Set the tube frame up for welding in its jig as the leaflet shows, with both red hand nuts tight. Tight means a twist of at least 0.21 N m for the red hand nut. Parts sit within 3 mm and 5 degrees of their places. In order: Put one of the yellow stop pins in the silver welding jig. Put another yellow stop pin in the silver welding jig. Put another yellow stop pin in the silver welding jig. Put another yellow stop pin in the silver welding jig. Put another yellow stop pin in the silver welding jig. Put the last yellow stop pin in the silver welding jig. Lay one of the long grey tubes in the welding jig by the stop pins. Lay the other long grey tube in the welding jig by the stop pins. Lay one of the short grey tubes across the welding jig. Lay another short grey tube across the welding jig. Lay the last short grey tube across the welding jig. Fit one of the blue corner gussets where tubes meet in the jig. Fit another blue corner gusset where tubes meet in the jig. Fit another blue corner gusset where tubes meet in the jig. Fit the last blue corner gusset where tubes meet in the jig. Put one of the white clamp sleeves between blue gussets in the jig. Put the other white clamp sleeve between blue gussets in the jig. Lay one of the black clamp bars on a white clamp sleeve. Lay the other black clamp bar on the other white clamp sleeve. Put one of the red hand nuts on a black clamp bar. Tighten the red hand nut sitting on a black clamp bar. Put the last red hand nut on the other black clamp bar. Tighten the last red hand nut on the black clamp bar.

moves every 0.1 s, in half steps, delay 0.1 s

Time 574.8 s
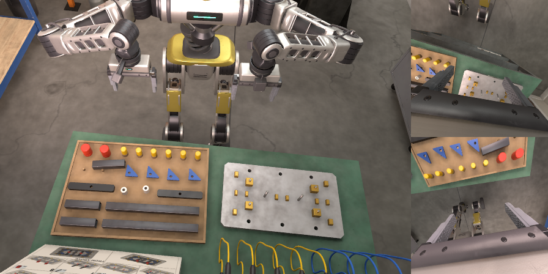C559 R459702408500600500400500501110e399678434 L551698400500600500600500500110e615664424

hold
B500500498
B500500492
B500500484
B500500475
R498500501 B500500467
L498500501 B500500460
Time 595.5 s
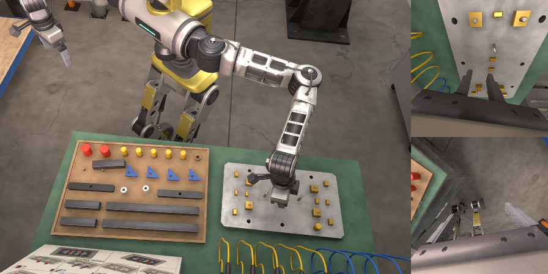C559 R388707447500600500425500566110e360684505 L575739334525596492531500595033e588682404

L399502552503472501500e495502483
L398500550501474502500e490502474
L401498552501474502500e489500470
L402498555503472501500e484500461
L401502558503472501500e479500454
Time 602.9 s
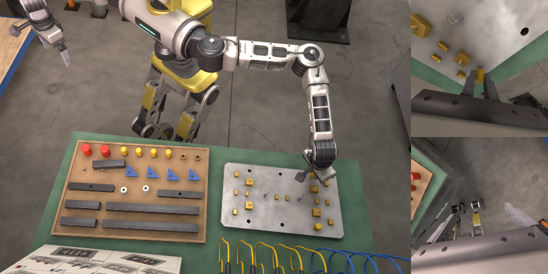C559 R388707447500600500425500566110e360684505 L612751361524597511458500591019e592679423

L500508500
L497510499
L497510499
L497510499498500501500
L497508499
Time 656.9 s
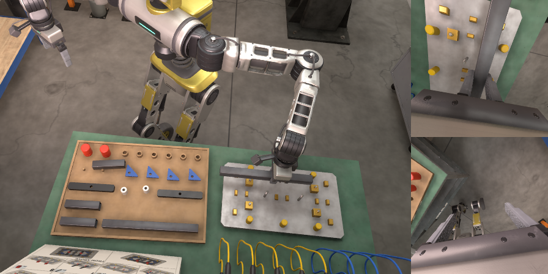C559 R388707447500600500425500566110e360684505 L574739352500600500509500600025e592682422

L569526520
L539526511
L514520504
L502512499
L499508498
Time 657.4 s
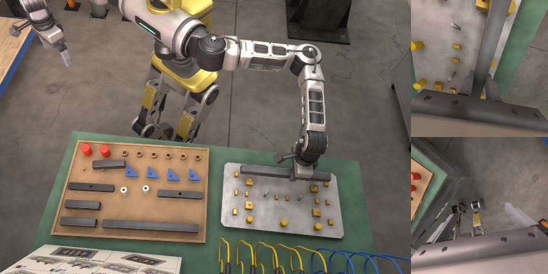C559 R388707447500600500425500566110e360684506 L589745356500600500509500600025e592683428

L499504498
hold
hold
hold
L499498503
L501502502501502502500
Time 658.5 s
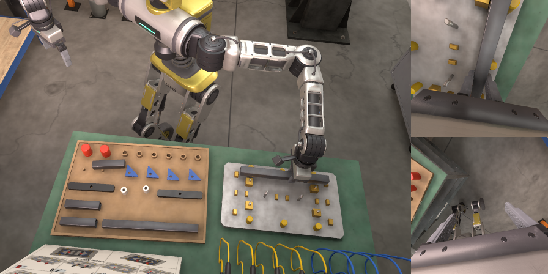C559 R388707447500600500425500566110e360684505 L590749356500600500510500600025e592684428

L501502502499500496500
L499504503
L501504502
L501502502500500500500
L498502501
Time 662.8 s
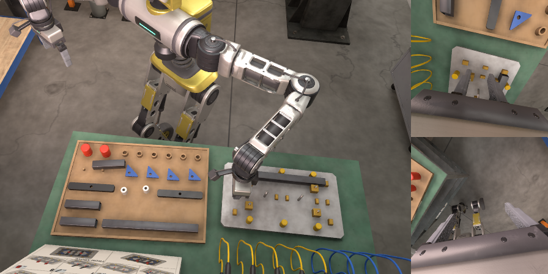C559 R388707447500600500425500566110e360684505 L535735336500600500507500600038e581681390

L397490459
L398492460498498501505
L398494460
L397494459500498500497
L395492457e413494435
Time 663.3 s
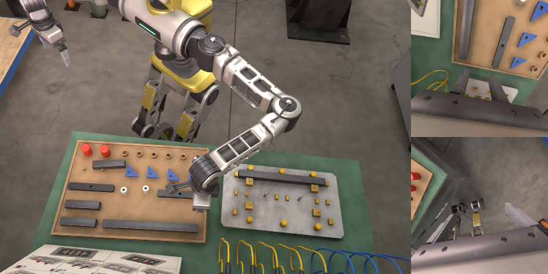C559 R388707447500600500425500566110e360684505 L507733325500600500505500600040e563681370

Re500496500 L395490459e411490444
L398490460e410490452
L412492466498498501500
L434494475
L459496483498500501504
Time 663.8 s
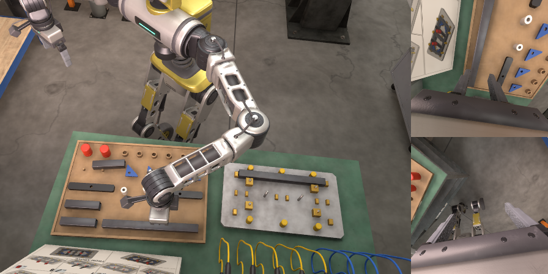C559 R388707447500600500425500566110e360684506 L482731316500600501504499600040e540679358

L483498493
L497500499500500500497
hold
hold
L500500500
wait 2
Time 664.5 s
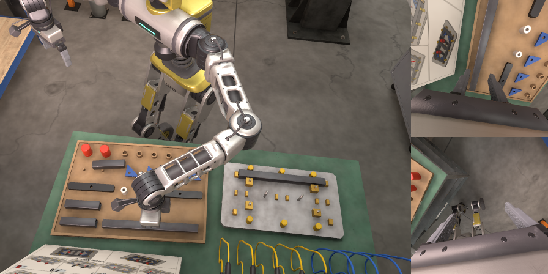C559 R388707447500600500425500566110e360684506 L480731315500600500504500600041e538679357

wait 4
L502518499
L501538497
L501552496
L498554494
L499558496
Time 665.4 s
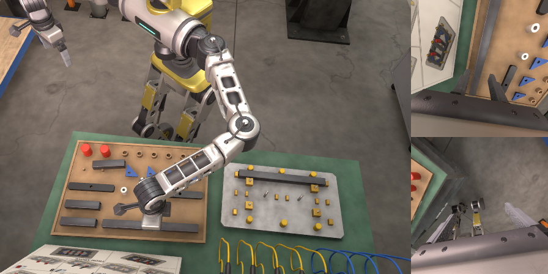C559 R388707447500600500425500566110e360684506 L480740314500600500504500600041e537682357

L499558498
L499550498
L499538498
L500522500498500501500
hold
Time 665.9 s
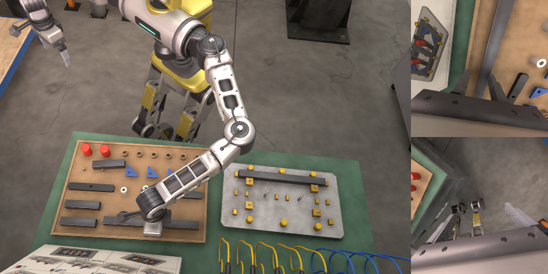C559 R388707447500600500425500566110e360684506 L480752314500600500504500600041e536685357

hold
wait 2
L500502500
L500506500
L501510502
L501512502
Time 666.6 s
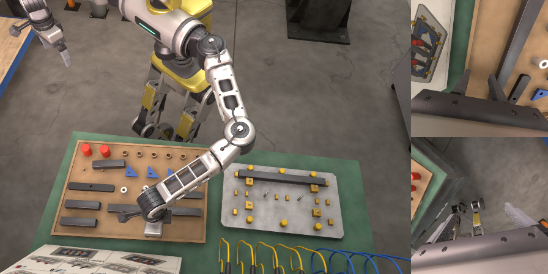C559 R388707447500600500425500566110e360684506 L480753314500600500504500600041e536686357

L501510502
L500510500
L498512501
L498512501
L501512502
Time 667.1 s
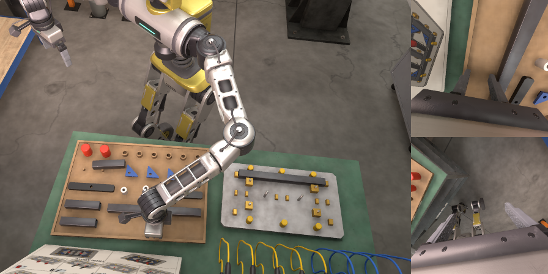C559 R388707447500600500425500566110e360684506 L480756314500600500504500600041e536687357

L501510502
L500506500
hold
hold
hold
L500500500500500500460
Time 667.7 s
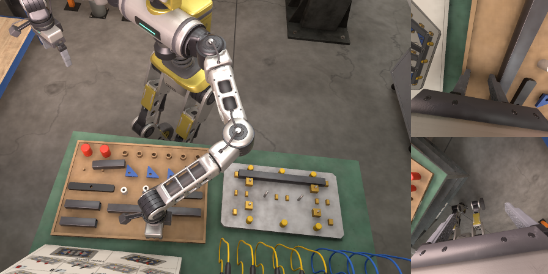C559 R388707447500600500425500566110e360684506 L480758314500600500504500600041e536688357

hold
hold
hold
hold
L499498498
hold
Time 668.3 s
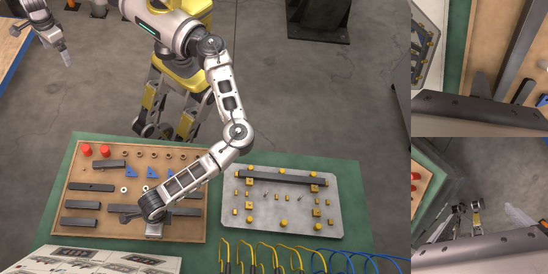C559 R388707447500600500425500566110e360684506 L480758314500600500504500600000e536688357

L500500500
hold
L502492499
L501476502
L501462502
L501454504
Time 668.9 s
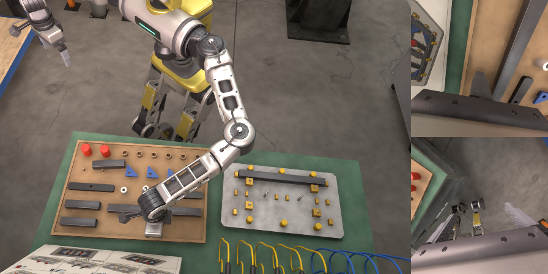C559 R388707447500600500425500566110e360684506 L480754314500600500504500600000e536687357

L503442510500500500514
L505428522500500500511
L507426537500500500527
Re500498500 L509432550e533472511
L508446548502500499515
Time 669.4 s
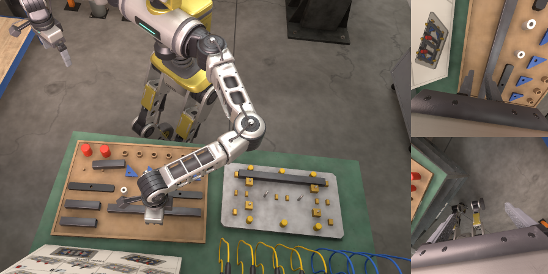C559 R388707447500600500425500566110e360684506 L481737320500600499504501600034e541682359

L507464536
L503482522
L501494510
hold
hold
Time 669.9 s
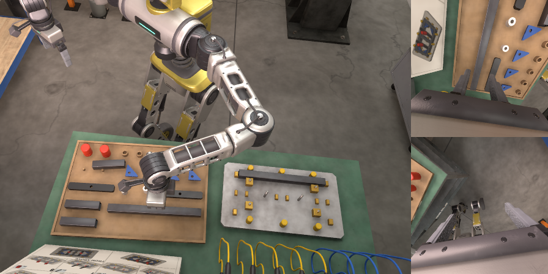C559 R388707447500600500425500566110e360684506 L482730327500600500504500600041e546679360

L499518498
L500538500
L502550499
L502554499
L500558500
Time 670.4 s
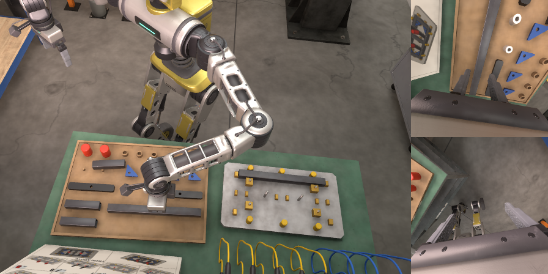C559 R388707447500600500425500566110e360684506 L483740327500600500504500600041e546681360

L500560500
L500562500
L501558502
L501544502
L500530500
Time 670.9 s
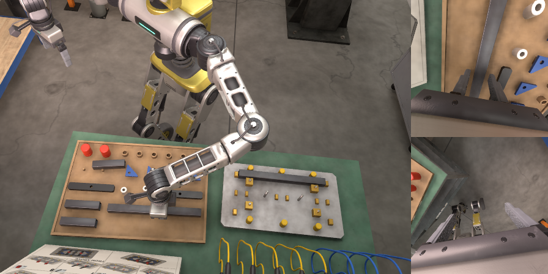C559 R388707447500600500425500566110e360684506 L483754327500600500504500600041e545685360

L499518498
L499512498
L500506500
hold
hold
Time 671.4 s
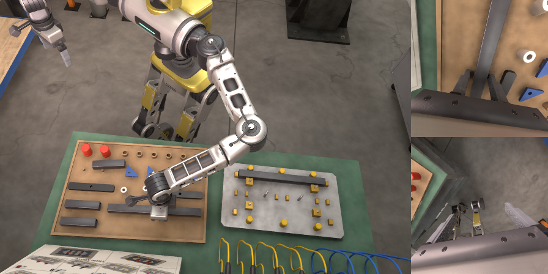C559 R388707447500600500425500566110e360684506 L483758327500600500504500600041e545687360

L500500500500500500460
hold
hold
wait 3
L499480498
L501458497
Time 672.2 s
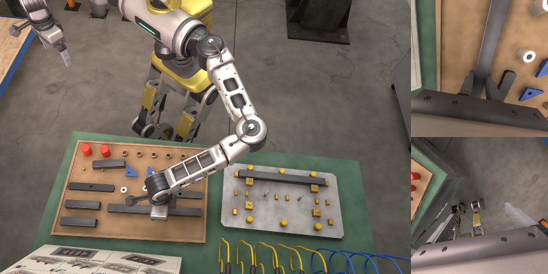C559 R388707447500600500425500566110e360684506 L483758327500600500504500600025e545687360

L506436498
L519424500
L549428497
L582444495
L603470495
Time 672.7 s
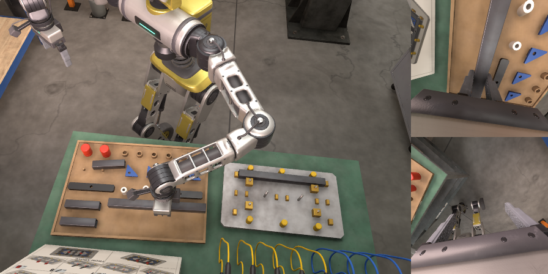C559 R388708447500600500425500566110e360684506 L488743327500600500505500600025e550682362

L608486496501502502500
L610496497
L610498497
L610498497
L608496496500502500500
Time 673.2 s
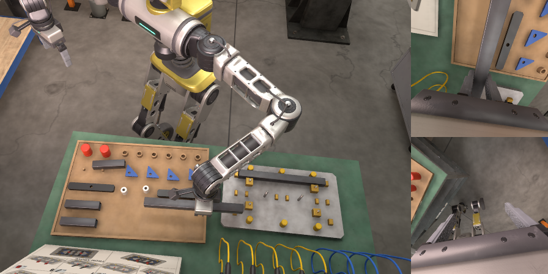C559 R388707447500600500425500566110e360684506 L517739325500600500506500600025e569681375

L610496495e542502548
Re501504497 L609496494e535506546
L610498495500500500500e532502542
L608498498e529498539
L611500499499502498500e523500535
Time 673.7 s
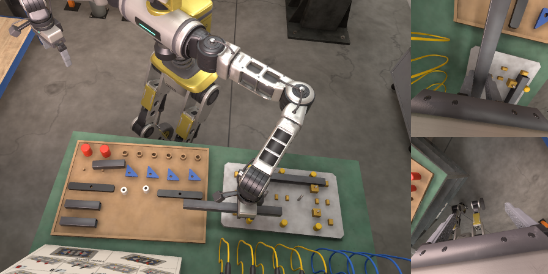C559 R388707446500600500425500566110e360684505 L549739324500600501507500600025e581680389

L612500497e517502528
L612500497e513500521
L608502498500500500500e509500516
L594514500e507500508
L576526502e503500501
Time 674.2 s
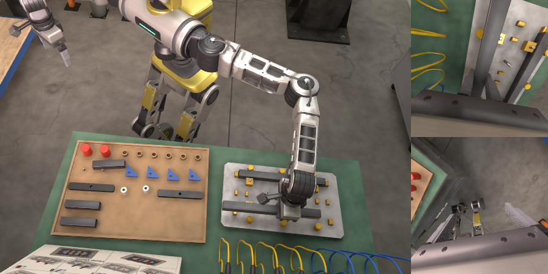C559 R388707447500600500425500566110e360684505 L576740323500600500508500600025e584681394

L542526502e501500497
L513518500500502500500e499502498
L499512498e499502498
L497510499e499502498
hold
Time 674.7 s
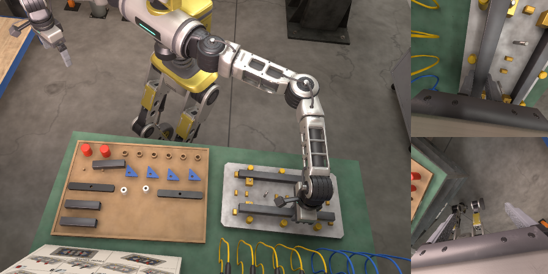C559 R388707447500600500425500566110e360684505 L587746323500600500509500600025e583681394

hold
hold
hold
L501498502
L503500501499500503500
L504502501
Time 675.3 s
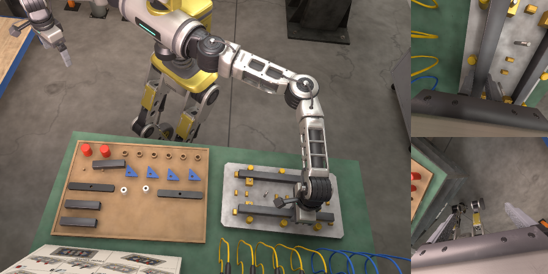C559 R388707446500600500425500566110e360684505 L587747323500600500509500600025e583681394

L504506501
L502506499
L499506498
L499504498
L499504498499500498500
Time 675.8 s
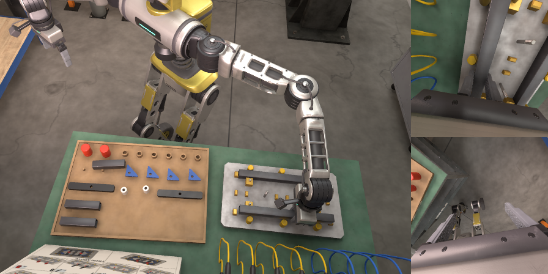C559 R388707447500600500425500566110e360684505 L587750323499600500509500600025e583681393

L499504498
L497504499499500498500
L497502499499500498500
L497502499
L498502501
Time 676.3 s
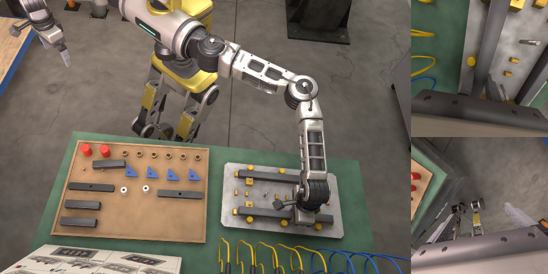C559 R388707447500600500425500566110e360684505 L587751322502600499509500600025e583681393

L498502501
L496502499
L496502499
L496502499
L497502499
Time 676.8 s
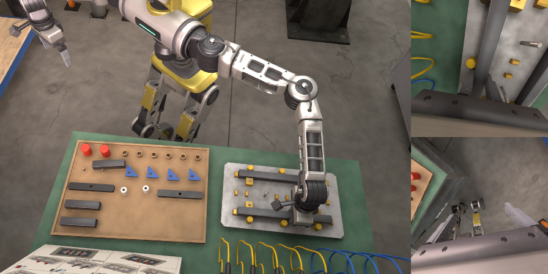C559 R388707447500600500425500566110e360684505 L587752323502600500509500600025e583681393

L497504499
L499506498501498502500
L499506498499498504500
L501506497499498504500
L501506497
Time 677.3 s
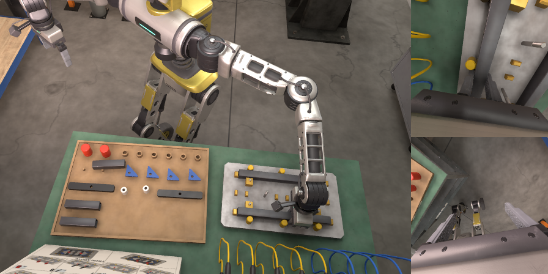C559 R388707447500600500425500566110e360684505 L587755323499600500509500600025e582682392

L501506497
L499506498
L499504498
hold
hold
L500498500500500500500
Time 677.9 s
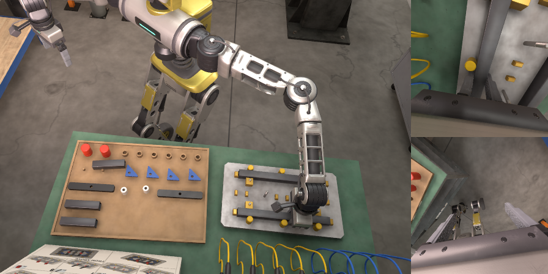C559 R388707447500600500425500566110e360684505 L587756323500600500509500600025e582682392

hold
hold
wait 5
L500500500500500500514
L500500500500500500509
hold
